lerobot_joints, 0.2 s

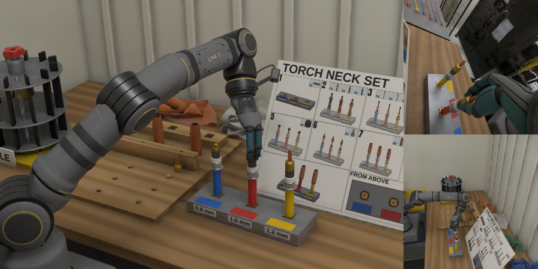R joints -136 -47 -133 58 -58 114 135, 454 -246 153, 0 0 -100, -82 -57 0, 11, tips 13 27 104, 18 52 105, 4 51 105. Torso joints 469. Base. Camera -610 -789 792, 76 47 -45, 51 -86 -5
{"j1.pos": -135.8, "j2.pos": -46.9, "j3.pos": -133.2, "j4.pos": 58.3, "j5.pos": -57.6, "j6.pos": 113.8, "j7.pos": 134.7, "grip.pos": 14, "thumb_x.pos": 13.1, "thumb_y.pos": 27.4, "thumb_z.pos": 104.3, "index_x.pos": 17.9, "index_y.pos": 51.5, "index_z.pos": 105.0, "middle_x.pos": 3.7, "middle_y.pos": 50.6, "middle_z.pos": 105.1, "t1.pos": 469.4, "forward.pos": 0.0, "left.pos": 0.0, "turn_left.pos": 0.0}

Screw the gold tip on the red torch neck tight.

{"j1.pos": -135.2, "j2.pos": -46.1, "j3.pos": -132.8, "j4.pos": 59.8, "j5.pos": -58.0, "j6.pos": 112.8, "j7.pos": 133.4, "grip.pos": 13, "thumb_x.pos": 13.1, "thumb_y.pos": 26.4, "thumb_z.pos": 104.3, "index_x.pos": 17.9, "index_y.pos": 52.5, "index_z.pos": 105.0, "middle_x.pos": 3.7, "middle_y.pos": 51.6, "middle_z.pos": 105.1, "t1.pos": 469.4, "forward.pos": 0.2, "left.pos": 0.1, "turn_left.pos": 0.0}
